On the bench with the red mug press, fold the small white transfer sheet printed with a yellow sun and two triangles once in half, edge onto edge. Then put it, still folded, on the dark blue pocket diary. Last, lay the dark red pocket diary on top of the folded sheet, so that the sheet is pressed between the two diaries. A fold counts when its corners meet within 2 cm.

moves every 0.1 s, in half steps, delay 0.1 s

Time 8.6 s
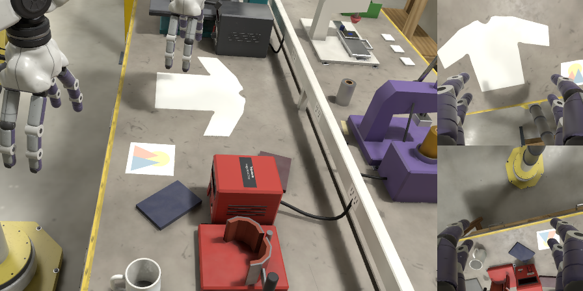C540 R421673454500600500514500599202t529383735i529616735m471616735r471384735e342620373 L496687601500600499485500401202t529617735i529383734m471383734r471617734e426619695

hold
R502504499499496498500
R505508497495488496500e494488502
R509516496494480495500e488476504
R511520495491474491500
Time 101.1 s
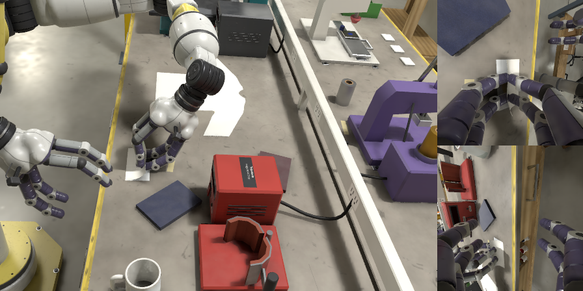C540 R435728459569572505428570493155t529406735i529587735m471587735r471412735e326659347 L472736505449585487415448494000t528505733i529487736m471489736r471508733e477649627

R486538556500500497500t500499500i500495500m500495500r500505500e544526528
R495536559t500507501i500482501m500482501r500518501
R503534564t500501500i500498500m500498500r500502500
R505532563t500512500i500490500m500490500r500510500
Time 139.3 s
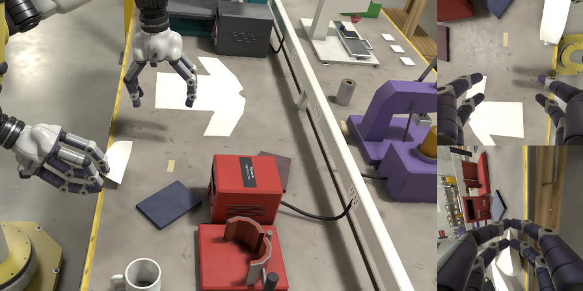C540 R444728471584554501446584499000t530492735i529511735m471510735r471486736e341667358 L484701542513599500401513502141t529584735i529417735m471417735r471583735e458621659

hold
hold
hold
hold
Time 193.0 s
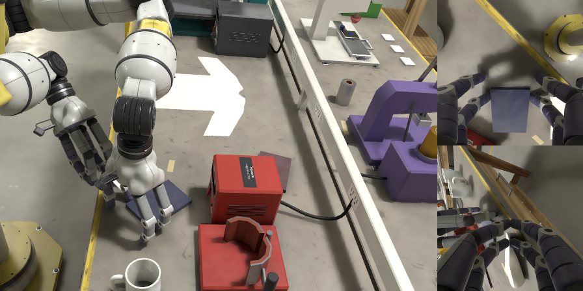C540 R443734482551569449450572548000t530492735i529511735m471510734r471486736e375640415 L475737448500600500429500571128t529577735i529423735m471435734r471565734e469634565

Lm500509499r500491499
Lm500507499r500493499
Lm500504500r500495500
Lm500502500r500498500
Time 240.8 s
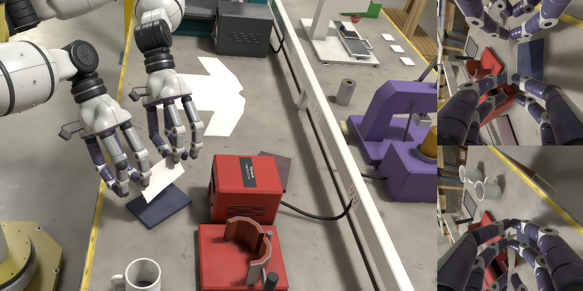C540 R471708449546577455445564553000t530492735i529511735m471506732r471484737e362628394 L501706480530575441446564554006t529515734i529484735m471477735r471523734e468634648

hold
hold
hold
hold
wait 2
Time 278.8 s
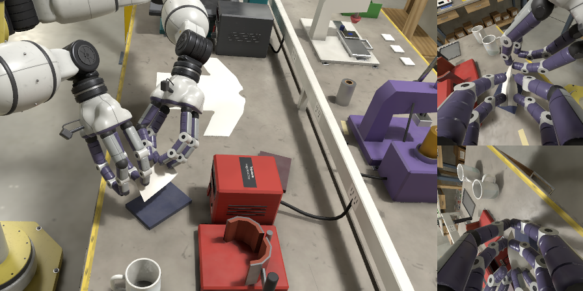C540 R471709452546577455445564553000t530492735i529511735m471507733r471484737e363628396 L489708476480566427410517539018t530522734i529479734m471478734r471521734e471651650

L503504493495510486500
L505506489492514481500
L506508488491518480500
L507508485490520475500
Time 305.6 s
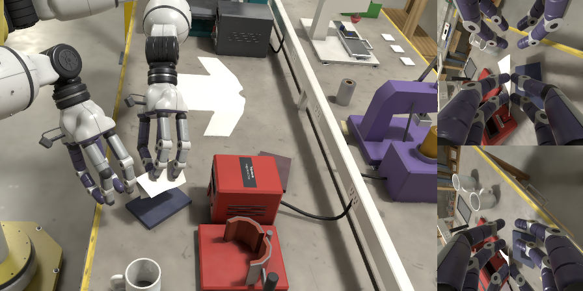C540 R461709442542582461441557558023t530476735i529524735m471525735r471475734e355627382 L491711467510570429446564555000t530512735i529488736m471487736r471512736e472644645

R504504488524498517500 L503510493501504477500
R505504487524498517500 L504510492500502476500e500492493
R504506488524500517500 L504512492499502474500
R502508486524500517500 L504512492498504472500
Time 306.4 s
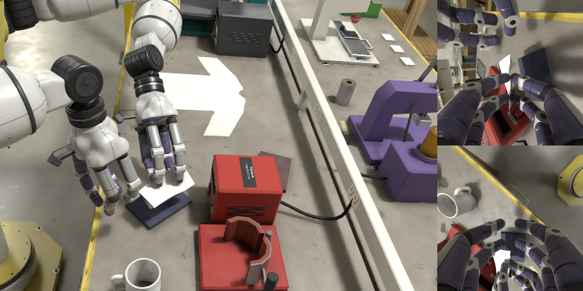C540 R461712438516599496430515569023t530476735i529524735m471525735r471475734e352642373 L494715464530563428474578557000t530512735i529488736m471487736r471512736e473645642

R506510488522500514500 L501536502484500491500
R509522496514500510500 L496542505487500495500
R514532502 L495538506496500501500
R513538508 L493528507509500506500e502484489
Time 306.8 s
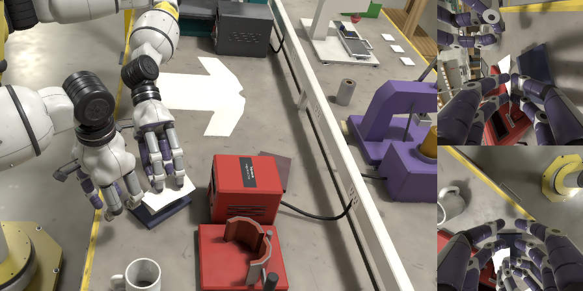C540 R462714437508599509428499570023t530476735i529524735m471525735r471475734e353647373 L494721464533556424478583552000t530512735i529488736m471487736r471512736e473653644

R516538509 L491524509520500508500
R513530505 L490520507527500510500
R508520504 L487522506528500512500
R504508502 L491514504528500512500
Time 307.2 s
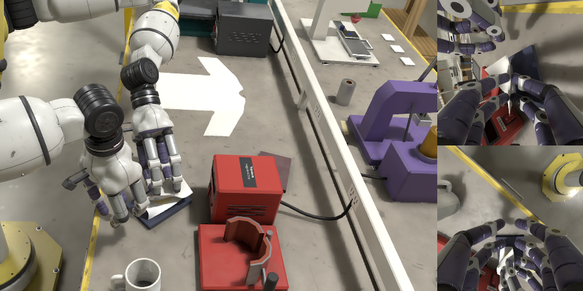C540 R465722439507599509429499570023t530476735i529524735m471525735r471475734e356650375 L492728466529567432473574562000t530512735i529487736m471487736r471512736e474646638

L491514504527500510500
L494512502523500508500
L495510503519500506500
L497506502
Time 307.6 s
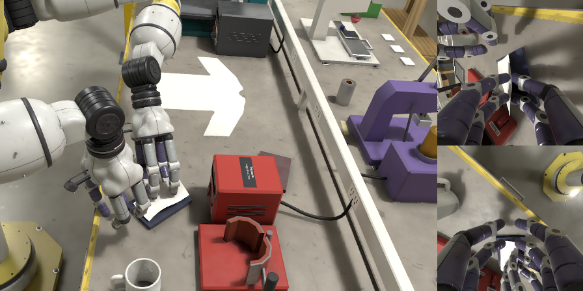C540 R466723439508599508429500570023t530476735i529524735m471525735r471475734e356651375 L490731468525578442470563572000t530512735i529487736m471487736r471512736e475640632

hold
L500504500503500500500
L500502500
hold
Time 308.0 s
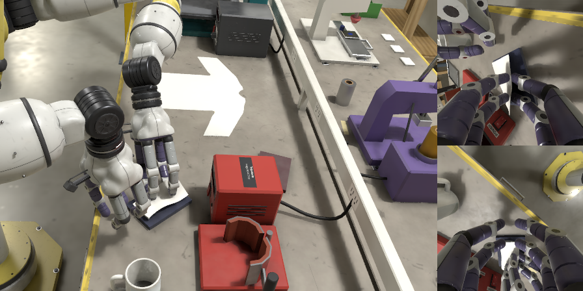C540 R466723439508599508429500570023t530476735i529524735m471525735r471475734e356651375 L490731468523581446469559574000t530512735i529487736m471487736r471512736e475638629

hold
R505502504
R509506509
R515508514
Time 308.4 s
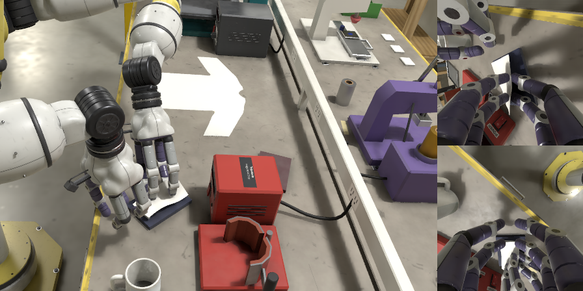C540 R467723440508599509429500570023t530476735i529524735m471525735r471475734e357651376 L490731468523581446469559575000t530512735i529487736m471487736r471512736e475638629

R519510516
R520510518
R520510518
R519512516
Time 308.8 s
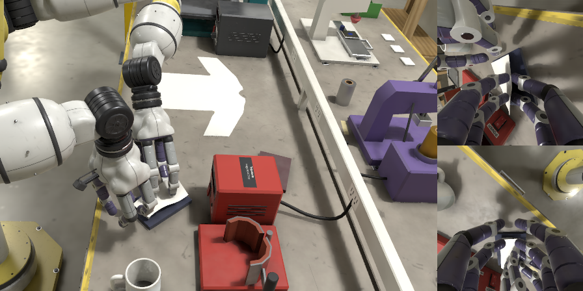C540 R470725443508599509429499570023t530476735i529524735m471525735r471475734e360652379 L490731468523581446469559575000t530512735i529487736m471487736r471512736e475638629

R516514516
R512514511
R509510506
R505510504
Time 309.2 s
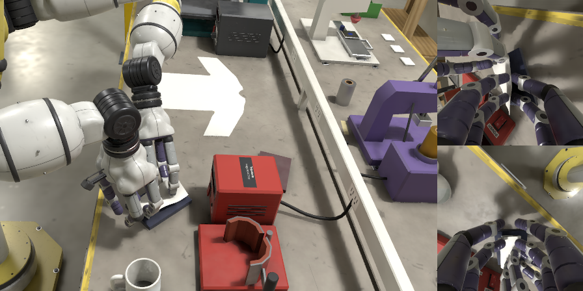C540 R473728446508599509429499570023t530476735i529524735m471525735r471475734e363653383 L490731468523581446469559575000t530512735i529487736m471487736r471512736e475638629

R502512503 L500502503
R498514504 L498502504
R498512504 L499500506
R498510501 L499500506
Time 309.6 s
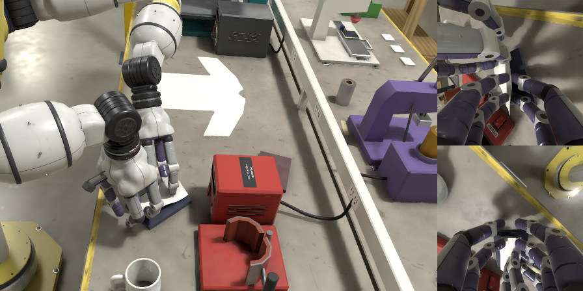C540 R473731446508599508429500570023t530476735i529524735m471525735r471475734e363655383 L490731469523581446469559574000t530512735i529487736m471487736r471512736e475638630

R498510501 Le497492500
R498510501 L500502503
R497508500 L500500503
R499506498 L500498503
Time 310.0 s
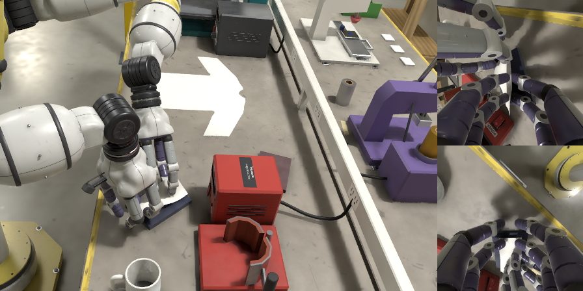C540 R473732447508599509429500570023t530476735i529524735m471524734r471475734e363656383 L489732469523581446469559575000t530513735i529487736m471487736r471512736e475638630

hold
hold
Rm500500501
hold
R498502497 L498500497
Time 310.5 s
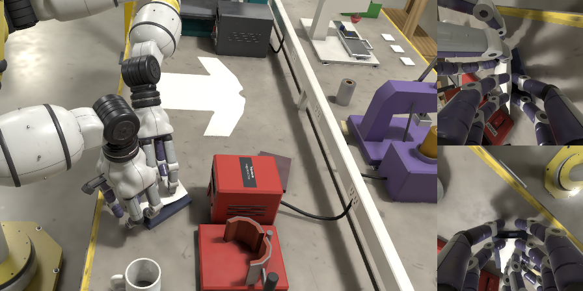C540 R473732447508599509429500570023t530476735i529524735m471524734r471475734e363656383 L489731470524581446469559575000t530513735i529487736m471487736r471512736e474637630

R497502495 L495500496
R495502493 L494500495
R495502493 L494500495
R495502493 L494500495
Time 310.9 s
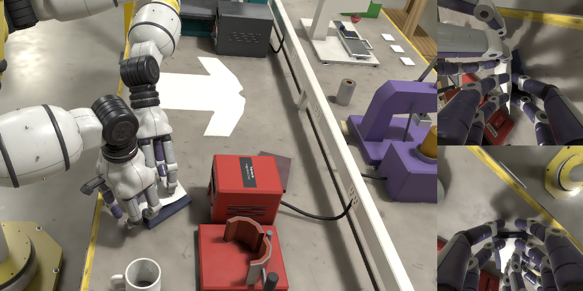C540 R472732446508599509429500570023t530476735i529524735m471524735r471475734e362656382 L488731469524581446469559575000t530513735i529487736m471487736r471512736e475637629

R497500495 L494500495
R498494497m500501501
R500488500m500501500
R502484503
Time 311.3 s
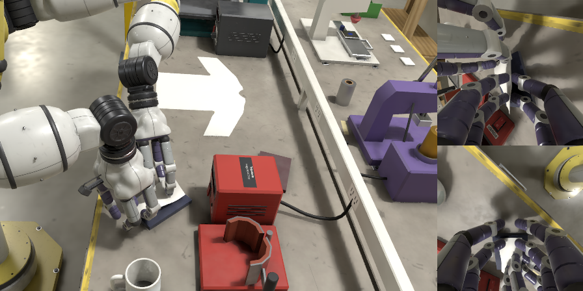C540 R472732445508599509429500570023t530476735i529524735m471525735r471475734e361656381 L488731468524581446469559575000t530512735i529487736m471487736r471512736e475637628

R503486505
R506490505
R507496507
R505504507
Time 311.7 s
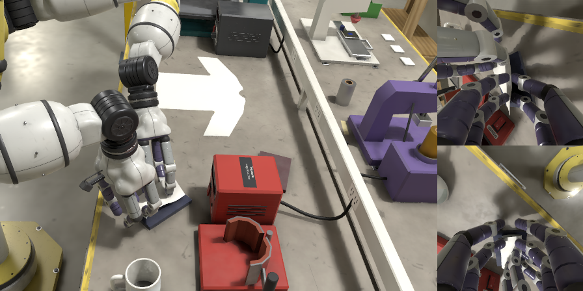C540 R473729446508599509429500570023t530476735i529524735m471525735r471475734e362654383 L488731468523581446469559575000t530512735i529487736m471487736r471512736e475637629

R503508505
R501512502m500499500
R501512502
R500512500
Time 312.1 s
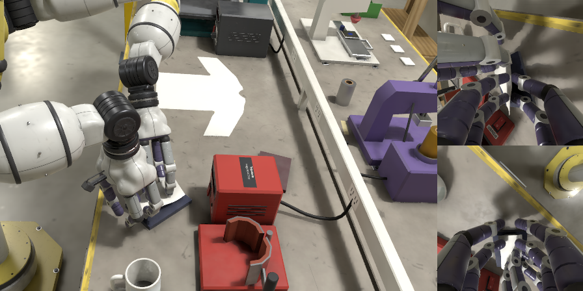C540 R473731447508599509429500570023t530476735i529524735m471524735r471475734e363655383 L488731468523581446469559575000t530513735i529487736m471487736r471512736e475637629

R500512500
R500514500
R500514500
hold
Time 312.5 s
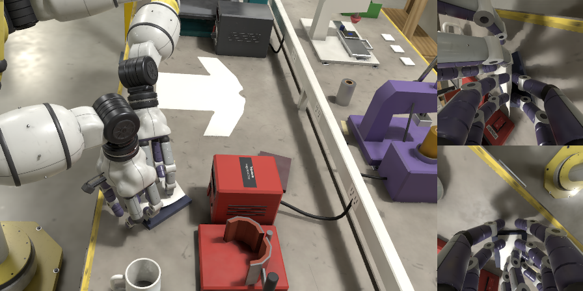C540 R473732447509599509428500570023t530476735i529524735m471524734r471475734e363656383 L488732468524581446469559575000t530513736i529487736m471487736r471512736e475637628

R502512499r500501501
Rm500501501
hold
L500500500500500503500t500500499i500497500m500497500r500502500
Rm500501501r500501500
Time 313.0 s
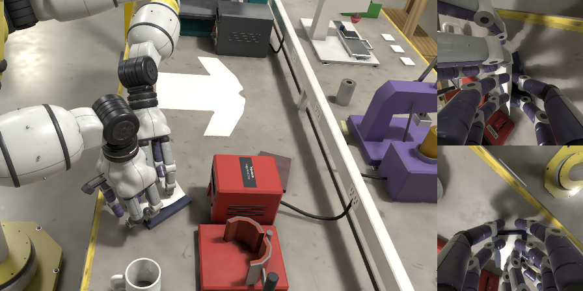C540 R473732447509599510428499570023t530476735i529524735m471524734r471475735e362656383 L488732468524581446469559575001t530514736i529487736m471487736r471512736e475637628

hold
Rm500502501 L500498500t500498499i500497500m500497500r500501499
R499504498 Lt500495498i500497500m500497500
Lt500496498i500497500m500497500r500499499
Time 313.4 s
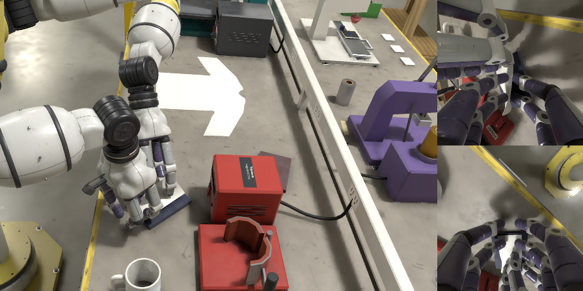C540 R473733447509599509429500570023t530476735i529524735m471524734r471476735e363656383 L488732468523581446469559575006t530515735i529484736m471483736r471514735e475637628

Lt500497499i500497500m500497500
Lt500499499i500497499m500497499
Li500497499m500497499
Rm500503501 Li500497499m500497499
Li500497500
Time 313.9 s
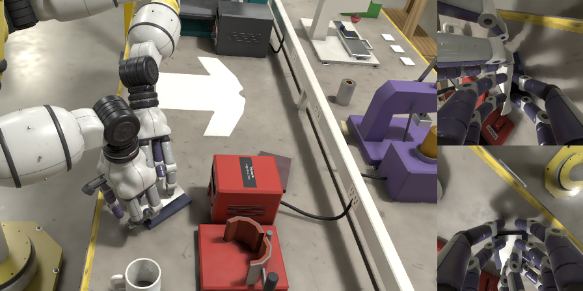C540 R473733447508599509429500570023t530476735i529524735m471524734r471476735e363656383 L488732468523581446469558575009t530515735i529480735m471478735r471513735e475637629

Lt500498500
Li500498500
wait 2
R500504500
R500506500
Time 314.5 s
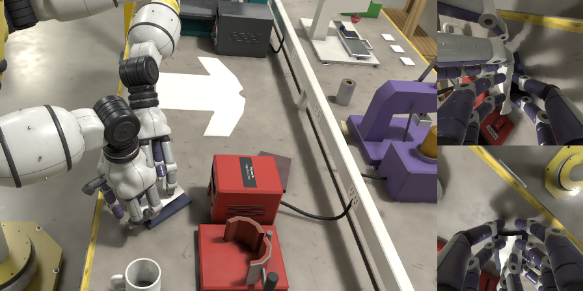C540 R473733447508599509429500570023t530476735i529524735m471524734r471476735e363656383 L488731468523581446469558575012t530514735i529477735m471476735r471513735e475637629

R498508501m500503501
R498510501
R500510500
R499512498
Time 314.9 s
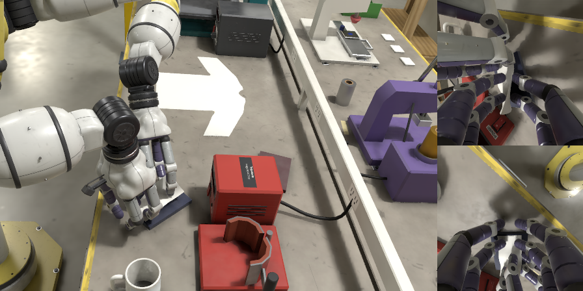C540 R473734447509599509429500570023t530476735i529524735m471523734r471476735e363657383 L488732468523581446469558575013t530515736i529477735m471476735r471513735e475637629

Rr500500499
Rm500505503
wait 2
Rm500506503 Li500497499m500497499
hold
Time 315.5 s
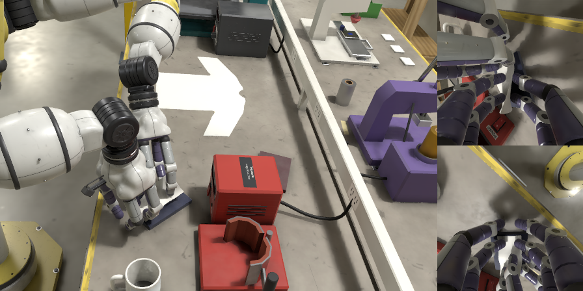C540 R473734447509599510429499570023t530476735i529524735m471523734r471476734e362657382 L488732468523581446469558575013t530515736i529477735m471476735r471513735e475637629

Li500497499m500497499
Li500496500m500496500
Rm500507504 Li500495501m500495501
Li500495501m500495501
